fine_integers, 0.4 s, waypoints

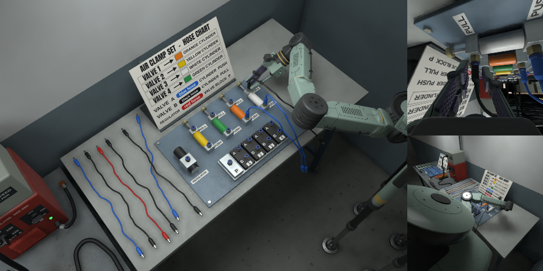R 766 165 938, 32 71 -63, -91 42 2, 25. Base. Camera 161 948 2236, 38 -31 -87, -69 -72 -5
76561,16497,93792,-12378,19671,6213,2460,0,0,0

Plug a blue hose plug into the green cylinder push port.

76365,16004,94151,-12367,19667,6227,2549,-5,13,1
